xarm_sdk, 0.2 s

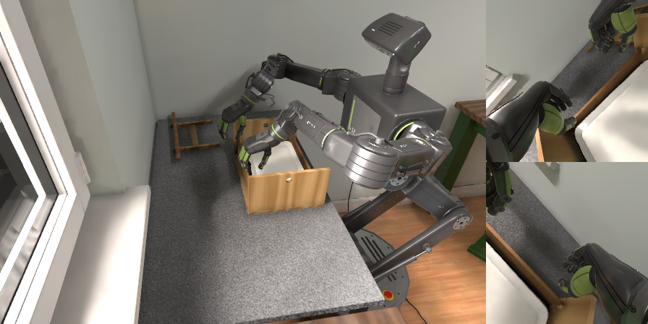R 494 -180 119, 8 -1 -100, 98 18 8, 23, tips 15 29 124, 21 69 126, 4 65 126, -13 65 122, -28 67 109. L 464 17 131, 7 0 -100, -95 32 -7, 21, tips 15 -29 125, 22 -66 126, 4 -65 125, -12 -65 121, -27 -67 109. Base. Camera 692 840 763, -18 -79 -59, -97 23 -1
right.set_servo_cartesian([494.0, -179.5, 118.6, 175.5, 1.3, 100.5])
right.set_gripper_position(200)
right.move_thumb(14.9, 29.4, 124.2)
right.move_index(20.8, 68.5, 125.6)
right.move_middle(3.8, 65.4, 125.6)
right.move_ring(-12.6, 65.2, 121.5)
right.move_little(-27.5, 67.0, 109.0)
left.set_servo_cartesian([464.1, 17.4, 131.3, -176.0, 1.2, -108.5])
left.set_gripper_position(190)
left.move_thumb(15.5, -28.8, 124.5)
left.move_index(22.3, -65.7, 125.5)
left.move_middle(4.0, -64.9, 124.9)
left.move_ring(-12.3, -64.8, 121.4)
left.move_little(-27.1, -66.8, 109.1)
base.move(0.0, 0.0, 0.0)

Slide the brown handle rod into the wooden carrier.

right.set_servo_cartesian([536.0, -207.7, 121.1, 174.5, 1.0, 99.5])
right.set_gripper_position(182)
right.move_thumb(15.2, 29.4, 123.4)
right.move_index(20.8, 65.2, 125.5)
right.move_middle(3.6, 65.1, 125.7)
right.move_ring(-12.5, 65.3, 121.5)
right.move_little(-27.5, 67.1, 109.0)
left.set_servo_cartesian([443.6, 22.1, 152.9, -177.0, 0.9, -108.0])
left.set_gripper_position(187)
left.move_thumb(15.4, -28.6, 124.5)
left.move_index(21.2, -64.6, 125.2)
left.move_middle(4.0, -65.1, 125.0)
left.move_ring(-12.4, -65.2, 121.3)
left.move_little(-26.9, -67.2, 109.2)
base.move(0.1, -0.1, 0.0)
